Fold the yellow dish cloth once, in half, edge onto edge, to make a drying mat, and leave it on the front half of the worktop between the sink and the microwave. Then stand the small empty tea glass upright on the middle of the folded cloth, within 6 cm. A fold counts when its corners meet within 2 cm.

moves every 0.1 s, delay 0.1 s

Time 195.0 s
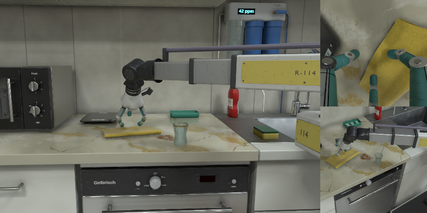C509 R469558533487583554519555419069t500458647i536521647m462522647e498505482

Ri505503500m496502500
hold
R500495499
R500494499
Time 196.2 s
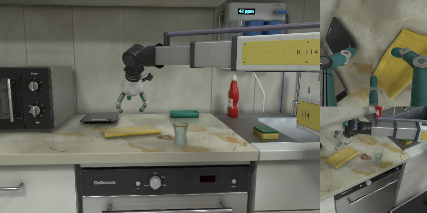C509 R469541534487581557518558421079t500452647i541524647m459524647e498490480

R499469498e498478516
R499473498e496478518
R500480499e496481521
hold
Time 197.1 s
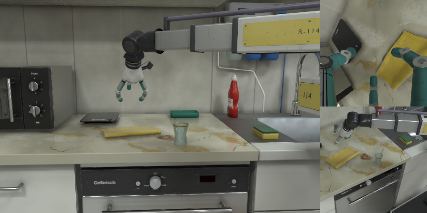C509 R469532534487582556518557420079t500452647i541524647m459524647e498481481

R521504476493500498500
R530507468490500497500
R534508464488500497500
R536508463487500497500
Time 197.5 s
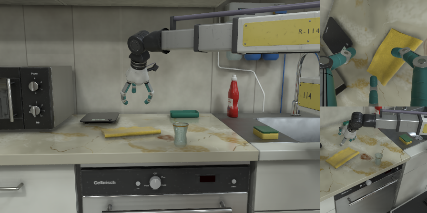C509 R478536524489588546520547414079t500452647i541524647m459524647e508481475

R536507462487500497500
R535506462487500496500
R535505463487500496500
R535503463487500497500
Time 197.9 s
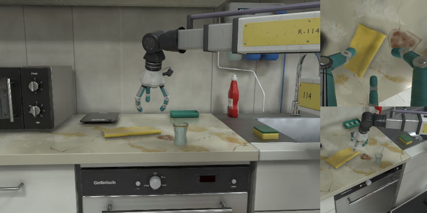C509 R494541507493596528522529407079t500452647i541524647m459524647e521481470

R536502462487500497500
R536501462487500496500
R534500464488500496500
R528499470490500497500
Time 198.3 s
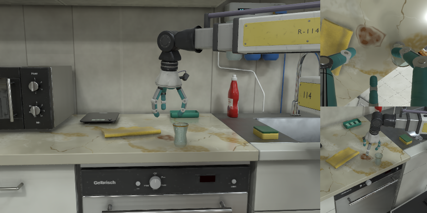C509 R509543490498599510523510403079t500452647i541524647m459524647e533481464

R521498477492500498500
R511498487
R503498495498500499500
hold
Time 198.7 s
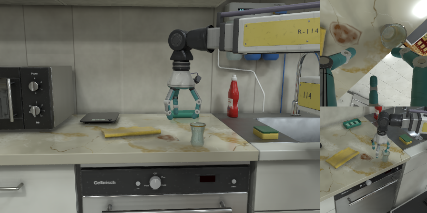C509 R517543482500600501523501403079t500452647i541524647m459524647e538481462

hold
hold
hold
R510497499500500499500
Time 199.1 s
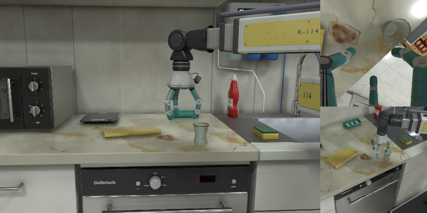C509 R517543482500600500523500403079t500452647i541524647m459524647e537481462

R522497499499500498500
R530497498498500498500
R532497499498500498500
R528497499498500498500
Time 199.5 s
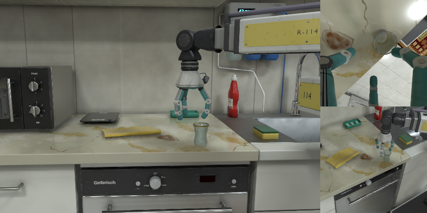C509 R528543482503600497523497403079t500452647i541524647m459524647e546481463

R522497498499500498500
R511497498
R503497499
hold
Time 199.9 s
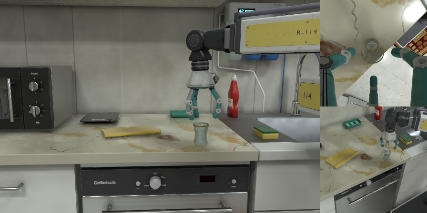C509 R534543482504600496523495403079t500452647i541524647m459524647e551481462

hold
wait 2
R500499498
R500506498e496509518
R499515499e496517518
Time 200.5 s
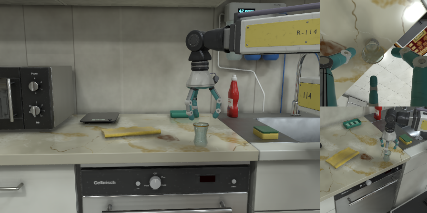C509 R534544482504600496523495403079t500452647i541524647m459524647e551482462

R499521499e495522518
R500524499e496523518
R500523499e496522518
R499519499e495522518
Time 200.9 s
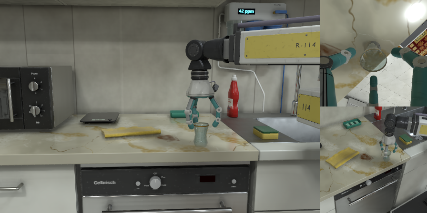C509 R534553482504600496523495403079t500452647i541524647m459524647e551492463

R499512499e495515518
R500502498
hold
hold
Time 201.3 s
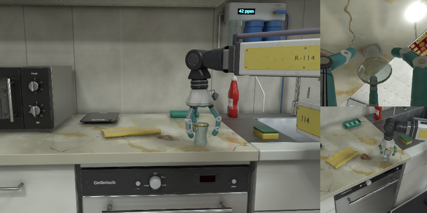C509 R534558482504600496523495403079t500452647i541524647m459524647e551496463

hold
R501497500t500502500i498499500m502499500
R502497502t500505500i495497500m505497500
Rt500509500i493496500m508496500
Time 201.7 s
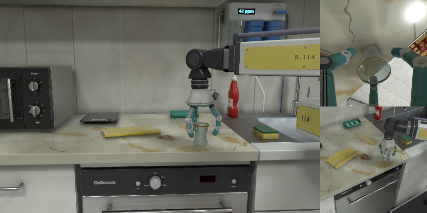C509 R535558482504600496523495403075t500454647i540523647m460523647e551496463

Rt500510500i491495500m509495500
Rt500511500i490494500m510495500
Rt500511500i490494500m510494500
R500497499t500511500i490494500m510494500
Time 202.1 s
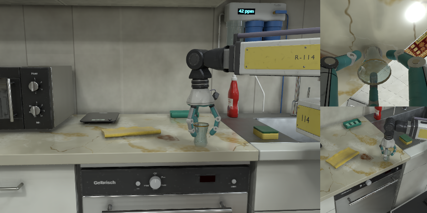C509 R535558483504600496523495403049t500468647i529517647m472517647e551496463

Rt500511500i490494500m510494500
Rt500511500i490494500m510494500
Rt500503498i497498498m503498498
Rt500506496i492495495m509495495
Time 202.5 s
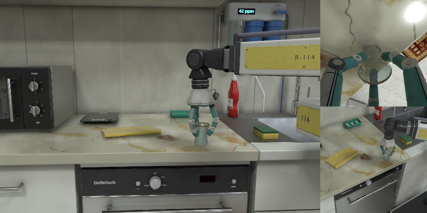C509 R535558483504600496523495403037t500475648i523514648m477513648e551496463

Rt500510494i486492492m514492492
Rt500512495i485491493m515492493
Rt500511496m514492494
Ri486492494
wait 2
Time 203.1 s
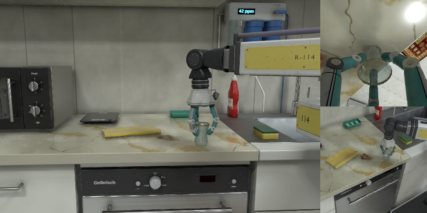C509 R535558483504600496523495403035t500475646i523513646m478513646e551496463

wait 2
R500492499e496495517
R500484499e496487517
R500478498e496482517
R499479498e496482517
R499485499e495489518
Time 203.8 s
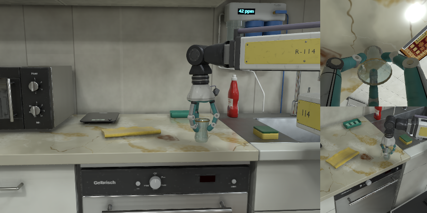C509 R535552483504600496523495403035t500475646i523513646m478513646e552489463

R499493499
hold
hold
R486498507
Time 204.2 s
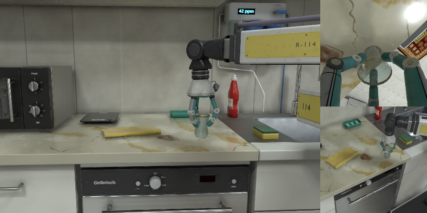C509 R535550483504600496523495403035t500475646i523513646m478513646e551488463

R471497516
R458497524
R454497527
R452497528
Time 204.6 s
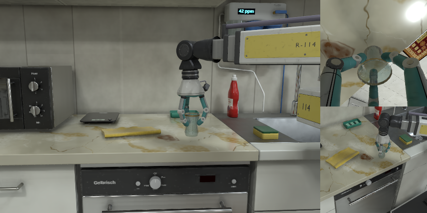C509 R522551491504600496523495403035t500475646i523513646m478513646e536488473

R451496528
R451496527
R452496527
R452496528
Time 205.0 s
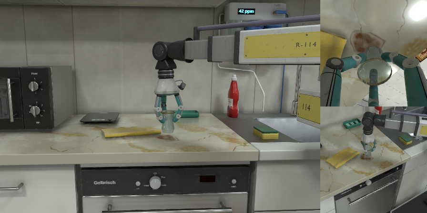C509 R501551504505600496523495403035t500475646i523513646m478513646e516488486

R452495528
R452495528
R453494527
R461494522
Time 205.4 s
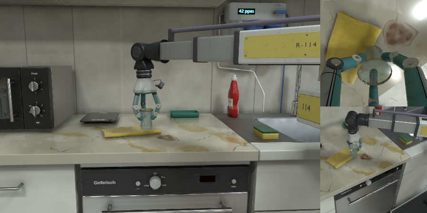C509 R481551517505600496523495403035t500475646i523513646m478513646e495488500

R471494516
R485494508
hold
R500494498
